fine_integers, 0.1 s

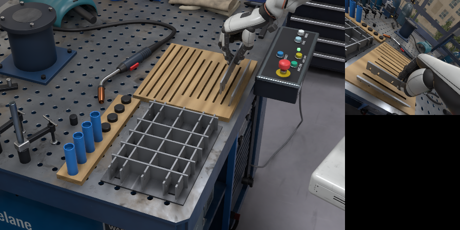R 623 -87 107, 6 2 -100, 95 30 6, 0, tips 21 56 176, 33 76 179, 8 76 177, -15 60 80, -31 59 72. Base. Camera -189 1246 1129, 49 -60 -63, -78 -63 0
62257,-8669,10711,18419,24986,721,0,2132,5592,17641,3319,7602,17858,822,7602,17725,-1451,6013,7956,-3135,5938,7247,0,0,0

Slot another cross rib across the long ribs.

62129,-7218,14008,18434,25010,743,0,2458,8606,16414,2950,5903,17159,746,6232,17048,-1483,6055,7906,-3077,5930,7247,-18,-11,0
